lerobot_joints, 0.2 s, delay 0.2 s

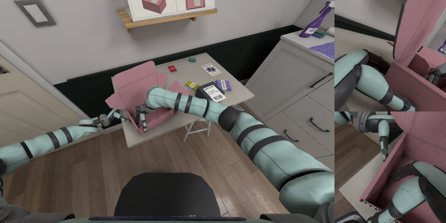R joints 70 14 -64 79 95 -79 69, 405 137 801, -63 16 -76, 68 58 -44, 81, tips 13 -10 102, 17 80 106, 3 89 105. L joints 31 66 -57 93 16 30 103, 483 202 799, 1 -96 -28, -100 1 -7, 66, tips 17 11 103, 17 -67 106, 3 -68 105. Torso joints 206. Base. Head 0 47. Camera 157 1 1314, 55 0 -84, 0 -100 0
{"right_j1.pos": 69.6, "right_j2.pos": 14.2, "right_j3.pos": -63.6, "right_j4.pos": 79.4, "right_j5.pos": 95.2, "right_j6.pos": -78.6, "right_j7.pos": 69.1, "right_grip.pos": 100, "right_thumb_x.pos": 12.6, "right_thumb_y.pos": -10.3, "right_thumb_z.pos": 102.4, "right_index_x.pos": 17.2, "right_index_y.pos": 80.0, "right_index_z.pos": 106.5, "right_middle_x.pos": 3.3, "right_middle_y.pos": 89.0, "right_middle_z.pos": 105.4, "left_j1.pos": 30.9, "left_j2.pos": 65.8, "left_j3.pos": -56.8, "left_j4.pos": 93.2, "left_j5.pos": 15.5, "left_j6.pos": 29.5, "left_j7.pos": 102.6, "left_grip.pos": 81, "left_thumb_x.pos": 16.8, "left_thumb_y.pos": 10.8, "left_thumb_z.pos": 103.2, "left_index_x.pos": 17.3, "left_index_y.pos": -66.9, "left_index_z.pos": 106.2, "left_middle_x.pos": 3.5, "left_middle_y.pos": -67.9, "left_middle_z.pos": 104.8, "t1.pos": 205.8, "forward.pos": 0.0, "left.pos": 0.0, "turn_left.pos": 0.0, "pan.pos": 0.1, "tilt.pos": 47.0}

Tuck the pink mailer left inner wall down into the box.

{"right_j1.pos": 69.2, "right_j2.pos": 13.6, "right_j3.pos": -63.7, "right_j4.pos": 78.1, "right_j5.pos": 95.4, "right_j6.pos": -78.4, "right_j7.pos": 67.8, "right_grip.pos": 98, "right_thumb_x.pos": 8.3, "right_thumb_y.pos": -5.1, "right_thumb_z.pos": 103.3, "right_index_x.pos": 18.2, "right_index_y.pos": 81.2, "right_index_z.pos": 105.6, "right_middle_x.pos": 2.6, "right_middle_y.pos": 91.9, "right_middle_z.pos": 104.9, "left_j1.pos": 34.8, "left_j2.pos": 66.6, "left_j3.pos": -61.4, "left_j4.pos": 91.3, "left_j5.pos": 14.7, "left_j6.pos": 32.8, "left_j7.pos": 107.8, "left_grip.pos": 81, "left_thumb_x.pos": 16.6, "left_thumb_y.pos": 11.0, "left_thumb_z.pos": 103.1, "left_index_x.pos": 17.3, "left_index_y.pos": -65.9, "left_index_z.pos": 106.1, "left_middle_x.pos": 3.4, "left_middle_y.pos": -68.5, "left_middle_z.pos": 104.7, "t1.pos": 205.3, "forward.pos": 0.0, "left.pos": 0.0, "turn_left.pos": 0.0, "pan.pos": 0.3, "tilt.pos": 47.0}
